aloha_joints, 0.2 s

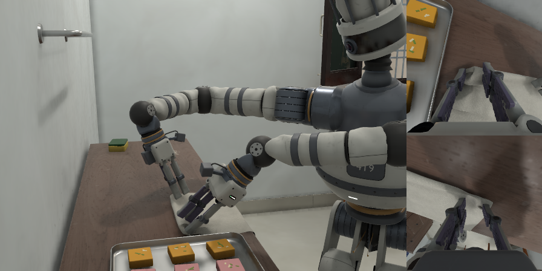R joints 117 92 77 94 -71 -100 32, 266 -455 829, -20 32 -93, -48 -85 -19, 34. L joints 103 -18 81 66 -109 -41 -119, 416 -302 830, 30 -62 -72, -62 -70 34, 34. Torso joints 416. Camera 1150 228 1238, -81 -54 -23, -55 83 -1
[1.804, -0.318, 1.406, 1.156, -1.907, -0.724, -2.071, 0.28, 2.047, 1.605, 1.340, 1.645, -1.237, -1.744, 0.550, 0.28, 0.416]

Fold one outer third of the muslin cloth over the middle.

[1.806, -0.297, 1.405, 1.164, -1.894, -0.717, -2.089, 0.28, 2.050, 1.625, 1.342, 1.641, -1.245, -1.756, 0.529, 0.28, 0.416]
